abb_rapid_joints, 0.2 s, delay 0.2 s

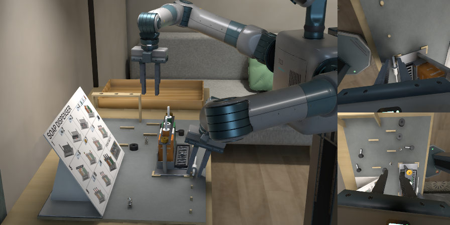R joints 113 59 -101 117 -76 92 -4, 518 -331 1068, 0 0 -100, -87 50 0, 40. L joints 91 18 -110 129 -119 64 4, 442 -35 870, 17 -27 -95, 89 -37 27, 26. Torso joints 701. Base. Camera 932 1351 1661, -26 -89 -37, -96 28 -1
T_ROB_R: MoveAbsJ [112.6,59.4,-100.8,116.5,-76.3,92.4,-3.6], vmax, fine, tool0;
T_ROB_R: g_MoveTo 39.5;
T_ROB_L: MoveAbsJ [91.4,18.4,-110.1,129.4,-119.0,64.2,4.3], vmax, fine, tool0;
T_ROB_L: g_MoveTo 26.3;
Set_torso [701.2];
Set_base [0.0,0.0,0.0];

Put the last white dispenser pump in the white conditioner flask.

T_ROB_L: MoveAbsJ [91.5,18.4,-110.1,129.3,-118.9,64.2,4.2], vmax, fine, tool0;
T_ROB_L: g_MoveTo 0.3;
